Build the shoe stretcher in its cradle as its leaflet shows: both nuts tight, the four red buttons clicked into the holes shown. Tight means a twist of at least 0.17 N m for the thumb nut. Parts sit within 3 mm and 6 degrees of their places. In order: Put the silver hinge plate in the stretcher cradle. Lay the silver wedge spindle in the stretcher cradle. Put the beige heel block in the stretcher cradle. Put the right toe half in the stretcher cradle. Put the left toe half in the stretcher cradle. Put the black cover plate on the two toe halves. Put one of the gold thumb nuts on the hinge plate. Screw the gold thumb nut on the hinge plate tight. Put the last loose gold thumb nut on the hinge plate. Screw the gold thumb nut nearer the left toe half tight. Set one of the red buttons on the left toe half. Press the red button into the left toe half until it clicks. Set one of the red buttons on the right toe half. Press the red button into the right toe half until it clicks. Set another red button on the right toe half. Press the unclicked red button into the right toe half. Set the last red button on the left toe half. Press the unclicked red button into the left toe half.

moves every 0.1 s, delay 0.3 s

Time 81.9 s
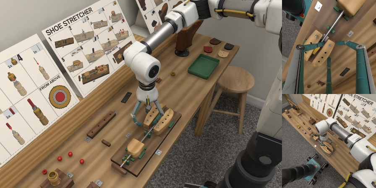C544 R509694416504600504411501546063t500473701i532520699m458524699e562595477

Rt500497497
Rt500498498
Rt500499500
Rt500500503
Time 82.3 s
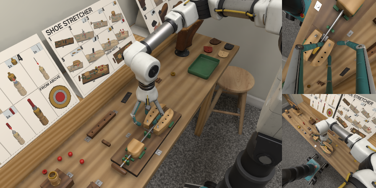C544 R509695416503600504411501546058t500471700i532520699m467522700e562595477

R501497498t500504504
R500491498t500507503
R500483498t500504503
R499477498t500501501
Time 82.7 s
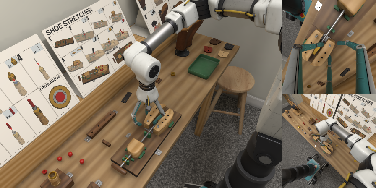C544 R509695416504600504411501546058t500473699i532520699m467522700e562595477

R499474498t500498498m501498499
R499481498t500493497m502497499
Rt500493496m501499499
Rt500499498i501500500m499500500
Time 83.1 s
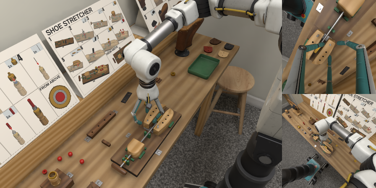C544 R509691415504600504411501546056t500475703i532520699m467522700e562593477

Rt500504499i502500500m498500500
Rm497500500
hold
R500497502t500503500i496497500m503497500
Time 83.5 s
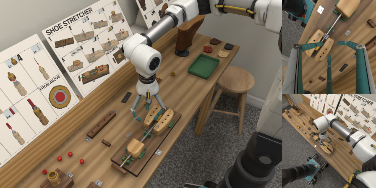C544 R509686415503600504411501546059t500469699i533520699m468520699e562591478

R500493509t500504500
R499491519499500501500
R499493529t500504500i496498500m504498500
R499496536499500501500t500504500i496498500
